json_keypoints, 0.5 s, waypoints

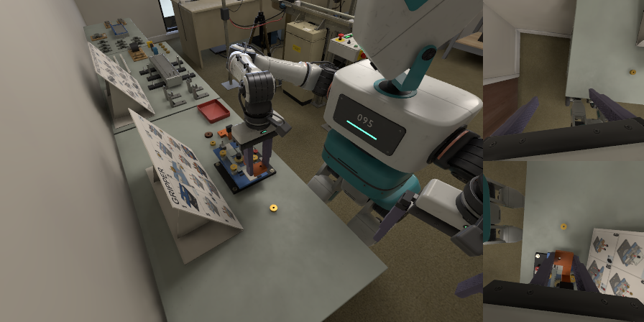R 430 -106 140, 1 0 -100, 100 -3 1, 44. L 346 293 207, 0 0 -100, 23 -97 0, 128. Base. Camera 684 266 651, -32 -60 -73, -85 52 -5
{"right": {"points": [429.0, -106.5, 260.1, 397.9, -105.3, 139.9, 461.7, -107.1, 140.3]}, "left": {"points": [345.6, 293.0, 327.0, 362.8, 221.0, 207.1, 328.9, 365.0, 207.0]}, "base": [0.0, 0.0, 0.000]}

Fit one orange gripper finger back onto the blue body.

{"right": {"points": [421.0, -129.9, 260.1, 394.2, -129.6, 140.1, 447.9, -130.7, 140.1]}, "left": {"points": [345.4, 292.3, 327.6, 362.7, 220.4, 207.6, 328.8, 364.5, 207.6]}, "base": [-0.4, 0.0, 0.000]}
